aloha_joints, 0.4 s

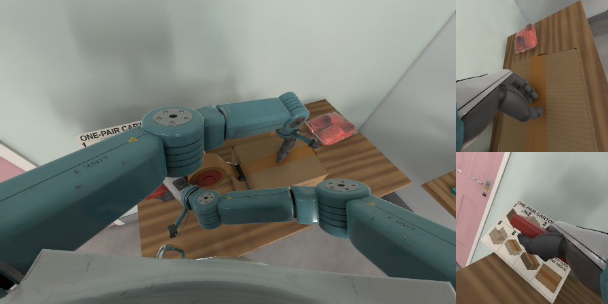R joints 47 0 -101 84 -16 -42 94, 331 219 989, 14 46 -88, 73 55 40, 0, tips 55 67 97, 21 36 78, 7 37 63. L joints 72 -21 -93 37 66 -62 34, 463 -147 1032, -28 15 -95, -82 47 32, 22, tips 15 -29 124, 21 -65 125, 4 -67 125. Torso joints 504. Base. Head 4 54. Camera 89 9 1552, 59 4 -81, 7 -100 0
[1.255, -0.372, -1.631, 0.642, 1.152, -1.085, 0.593, 0.23, 0.015, -0.029, 0.124, 0.021, -0.065, 0.125, 0.004, -0.067, 0.125, 0.818, -0.008, -1.765, 1.469, -0.284, -0.739, 1.646, 0.00, 0.055, 0.067, 0.097, 0.021, 0.036, 0.078, 0.007, 0.037, 0.063, 0.504, 0.000, 0.000, 0.000, 0.070, 0.942]

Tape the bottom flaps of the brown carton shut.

[1.229, -0.419, -1.631, 0.528, 1.168, -1.073, 0.535, 0.39, 0.015, -0.029, 0.124, 0.022, -0.086, 0.127, 0.003, -0.074, 0.129, 0.732, 0.018, -1.720, 1.369, -0.433, -0.603, 1.765, 0.01, 0.049, 0.080, 0.088, 0.020, 0.034, 0.074, 0.007, 0.040, 0.058, 0.504, 0.000, 0.000, 0.000, 0.068, 0.943]
